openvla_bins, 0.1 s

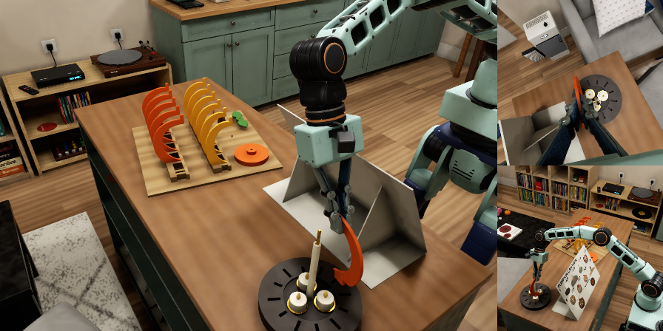R 162 97 687, 20 93 31, -90 29 -31, 5. Base. Camera 716, 0 -82 -58

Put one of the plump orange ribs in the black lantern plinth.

128 143 123 131 118 127 0 128 128 128
